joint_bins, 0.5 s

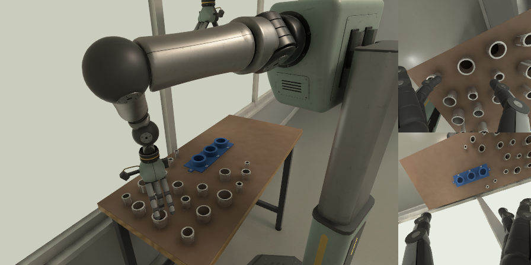R joints 139 -1 -128 71 -74 58 63, 569 -30 548, 0 0 -100, 0 100 0, 126, tips 0 -76 145, 23 101 130, 0 74 147, -23 101 130. L joints 50 93 -83 120 -61 -14 -81, 290 470 125, -3 1 -100, 97 -25 -3, 94, tips 0 59 146, 23 -103 129, 0 -53 147, -23 -103 129. Torso joints 933. Base. Camera -272 716 645, 71 -55 -44, -63 -77 -5

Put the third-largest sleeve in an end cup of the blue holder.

128 128 128 128 128 128 128 255 128 128 128 128 128 128 128 128 128 128 128 128 117 116 120 113 146 121 120 141 128 118 128 128 128 128 128 133 128 128 128 128 128 128 128 128
